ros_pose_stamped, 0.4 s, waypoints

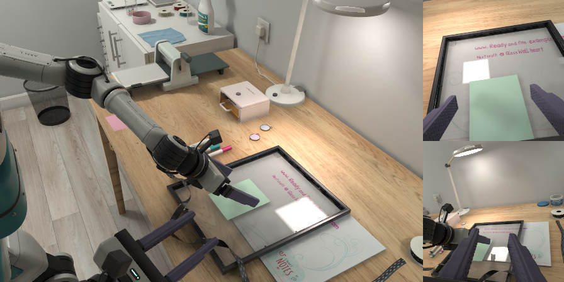R 394 -344 240, 89 39 -22, 29 -88 -38, 48. L 619 -119 55, 71 1 -70, 2 -100 0, 120. Camera 218 -730 756, 37 71 -61, 89 -46 0
right_pose: {position: {x: 0.3943, y: -0.3439, z: 0.2402}, orientation: {x: -0.780, y: -0.004, z: -0.575, w: 0.248}}
right_gripper: {position: 0.0481}
left_pose: {position: {x: 0.6191, y: -0.1186, z: 0.0550}, orientation: {x: -0.923, y: -0.010, z: -0.385, w: 0.002}}
left_gripper: {position: 0.1200}

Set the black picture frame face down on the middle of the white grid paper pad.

right_pose: {position: {x: 0.5018, y: -0.3328, z: 0.1754}, orientation: {x: -0.839, y: -0.003, z: -0.518, w: 0.168}}
right_gripper: {position: 0.0418}
left_pose: {position: {x: 0.6257, y: -0.0729, z: 0.0718}, orientation: {x: -0.924, y: -0.009, z: -0.381, w: 0.004}}
left_gripper: {position: 0.0813}
